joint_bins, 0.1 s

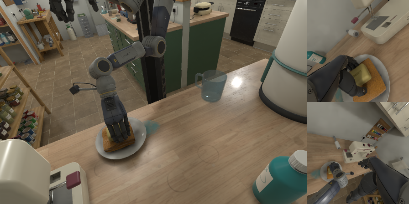R joints -65 82 40 78 -66 -98 0, 518 62 426, 0 0 -100, 100 0 0, 96, tips 15 -12 123, 21 106 124, 4 106 125, -13 107 122, -28 104 102. L joints -15 40 -5 51 -29 -72 63, 637 126 47, 1 0 -100, -78 -63 0, 70, tips 15 -4 124, 21 -89 125, 4 -89 125, -12 -90 122, -27 -90 109. Torso joints 759. Camera 917 421 487, -70 -31 -65, -33 94 -10

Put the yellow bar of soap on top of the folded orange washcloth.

128 128 128 128 128 128 128 255 128 128 128 128 128 128 128 128 128 128 128 128 128 128 128 128 128 128 131 128 125 126 188 128 128 128 128 128 128 128 128 128 128 128 128 128 128 128 128
